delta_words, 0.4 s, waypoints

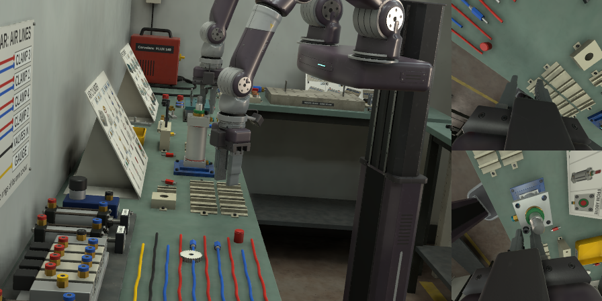R -24 358 2079, 0 100 0, -100 0 5, 17. L 40 432 1596, 0 100 0, -57 0 82, 39. Base. Camera 543, 2 22 97, 100 -9 0

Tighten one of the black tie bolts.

R right 1 down 1 cw 7 close 17 L right 0 B500500500
